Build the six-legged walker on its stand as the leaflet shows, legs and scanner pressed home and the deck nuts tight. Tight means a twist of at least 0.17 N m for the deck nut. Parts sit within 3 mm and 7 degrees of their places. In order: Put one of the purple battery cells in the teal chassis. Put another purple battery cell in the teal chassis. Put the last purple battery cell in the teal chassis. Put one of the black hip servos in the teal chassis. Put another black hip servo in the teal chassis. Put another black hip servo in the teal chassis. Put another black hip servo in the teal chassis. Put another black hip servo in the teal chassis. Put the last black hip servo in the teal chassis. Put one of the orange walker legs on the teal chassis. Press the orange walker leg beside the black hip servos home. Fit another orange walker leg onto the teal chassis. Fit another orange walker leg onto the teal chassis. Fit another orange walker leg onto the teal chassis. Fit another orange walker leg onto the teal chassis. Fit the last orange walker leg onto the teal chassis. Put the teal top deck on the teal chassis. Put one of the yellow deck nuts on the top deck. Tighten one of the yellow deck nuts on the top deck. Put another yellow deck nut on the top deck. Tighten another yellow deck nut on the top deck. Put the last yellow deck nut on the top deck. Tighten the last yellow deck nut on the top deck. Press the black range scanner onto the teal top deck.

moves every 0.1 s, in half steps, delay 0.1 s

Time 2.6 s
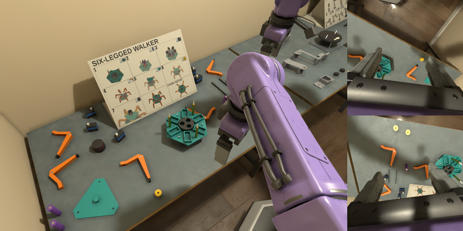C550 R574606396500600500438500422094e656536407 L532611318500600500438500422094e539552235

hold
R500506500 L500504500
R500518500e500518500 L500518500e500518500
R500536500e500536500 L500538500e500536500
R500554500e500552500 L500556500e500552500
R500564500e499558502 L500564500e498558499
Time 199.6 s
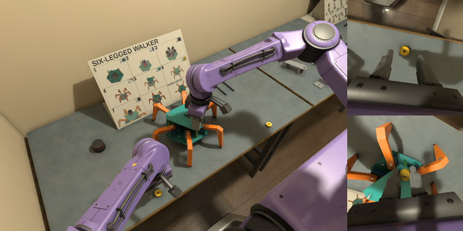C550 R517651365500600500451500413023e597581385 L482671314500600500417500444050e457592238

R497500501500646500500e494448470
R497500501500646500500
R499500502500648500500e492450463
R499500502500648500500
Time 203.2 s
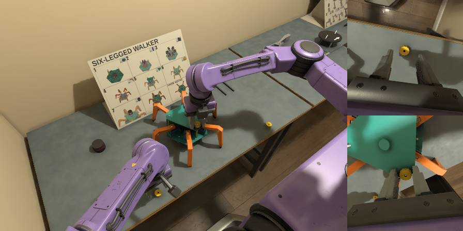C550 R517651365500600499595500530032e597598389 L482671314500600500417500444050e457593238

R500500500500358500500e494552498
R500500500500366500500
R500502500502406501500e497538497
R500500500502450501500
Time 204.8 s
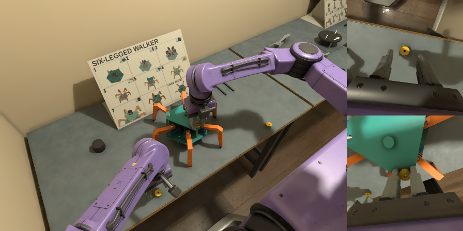C550 R517651365500600500597500523023e597600390 L482671315500600500417500444050e457592238

R498500499500646500500e503450492
R498500499500646500500
R498500499500646500500e500448487
R498500499502646501500
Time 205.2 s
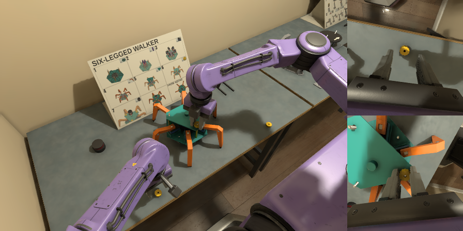C550 R517651365500600500580500440023e597590388 L482671314500600500417500445050e457592238

R498500499502646501500e498450482
R497500501500646500500
R497500501500646500500e496448475
R497500501500646500500
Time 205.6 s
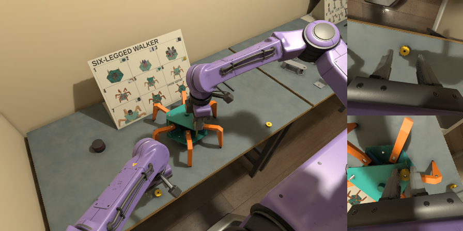C550 R517651365500600500504500400023e597581385 L482671314500600500417500445050e457592238

R497500501502646501500e492446468
R497500501500646500500
R497500501501646498500e489450460
R497500501501646498500
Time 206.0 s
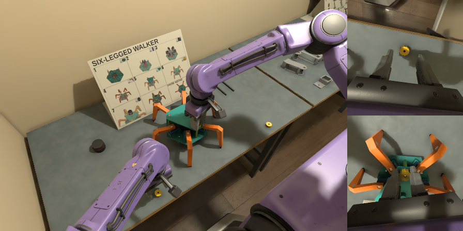C550 R517651365500600499426500433023e596571380 L482671314500600500417500444050e457592238

R497498501501646498500e485450452
R499498502503646499500
R499498502503646499500e483456445
R499500502503646499500
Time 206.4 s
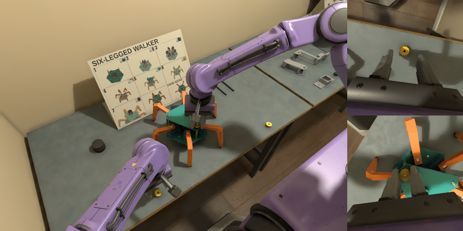C550 R517651365500600499401500515023e594562372 L482671314500600500417500444050e457592238

R499498502501638498500e477458428
R499498502501598498500
hold
hold
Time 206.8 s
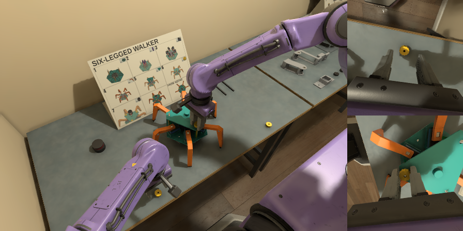C550 R517651365500600499437500578023e590555361 L481671314500600500417500444050e457592238

R499498502500502500500
hold
R499498502500500500510
R499498502500496500509
